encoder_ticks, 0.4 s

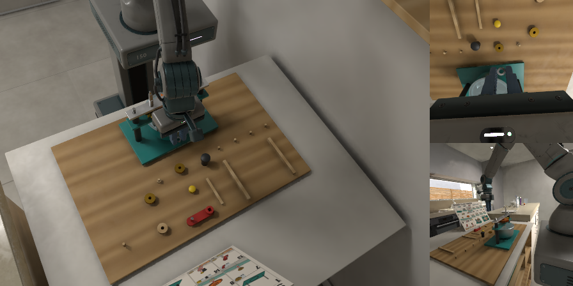R joints 14 28 -2 103 1 50 -18, 545 -127 207, 0 0 -100, 4 -100 0, 15. Torso joints 579. Base. Camera 927 -333 954, -38 33 -87, 50 86 11
2202,2364,2030,3216,2061,2611,1841,15,579,0,0,2048

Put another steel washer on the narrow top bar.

2278,2282,2018,3313,2064,2597,1746,10,579,0,0,2048
